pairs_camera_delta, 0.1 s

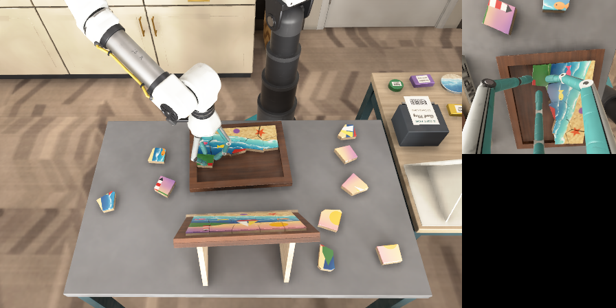R -65 8 1040, 2 56 83, 51 -72 47, 30, tips 0 -21 200, 19 11 200, -18 11 200. Base. Camera 1734, -2 -56 -83

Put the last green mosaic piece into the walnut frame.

position x=+28 y=+0 z=-15 rotation rx=-0.1 ry=-4.2 rz=-6.2 grip=+4 thumb thumb_x=+0 thumb_y=-1 thumb_z=+0 index index_x=+2 index_y=+1 index_z=+0 middle middle_x=-2 middle_y=+1 middle_z=+0 | base forward=+0 left=+0 turn_left=+0.0
